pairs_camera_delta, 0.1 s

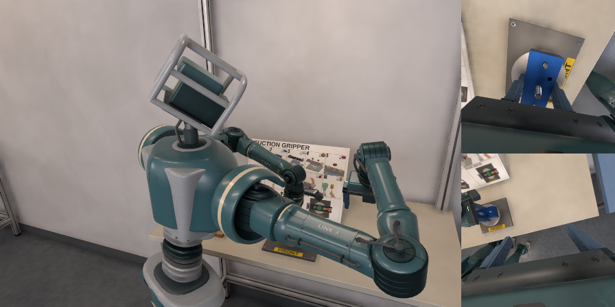R 385 150 972, 23 70 68, 90 12 -42, 110. L 226 265 1269, 5 92 40, -40 38 -83, 49. Base. Camera 1644, -6 -92 -39

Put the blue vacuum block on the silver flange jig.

R: position x=+0 y=+0 z=+0 | L: position x=+0 y=+6 z=+3 rotation rx=+0.0 ry=+0.0 rz=-0.1 grip=-10 | base forward=+0 left=+0 turn_left=+0.0
